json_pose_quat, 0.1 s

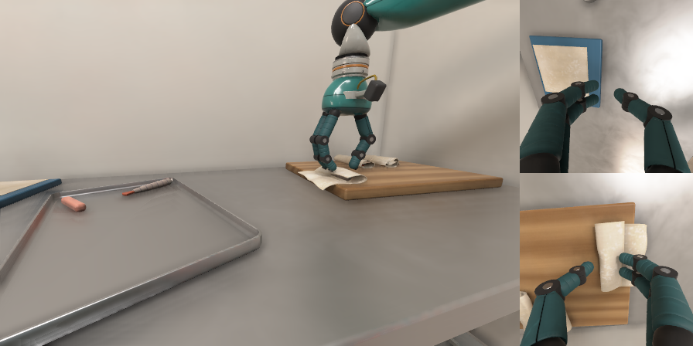R 504 -297 899, 0 0 -100, 10 99 0, 36, tips 0 -27 146, 12 26 147, -12 26 146. L 507 308 936, 19 0 -98, -98 1 -19, 21, tips 0 20 145, 12 -19 146, -12 -18 147. Base. Head -18 12. Camera 184 -29 959, 93 -30 -21, -31 -95 0
{"right": {"position": [0.504, -0.297, 0.899], "rotation": [0.002, 0.051, 0.999, 0.002], "gripper": 0.036, "thumb": [0.000, -0.027, 0.146], "index": [0.012, 0.026, 0.147], "middle": [-0.012, 0.026, 0.146]}, "left": {"position": [0.507, 0.308, 0.936], "rotation": [0.067, -0.701, 0.707, -0.070], "gripper": 0.021, "thumb": [0.000, 0.020, 0.145], "index": [0.012, -0.019, 0.146], "middle": [-0.012, -0.018, 0.147]}, "base": [0.000, 0.000, 0.000], "head": [-0.313, 0.209]}

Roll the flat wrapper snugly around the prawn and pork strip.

{"right": {"position": [0.504, -0.297, 0.892]}, "left": {"gripper": 0.022, "middle": [-0.012, -0.018, 0.146]}}
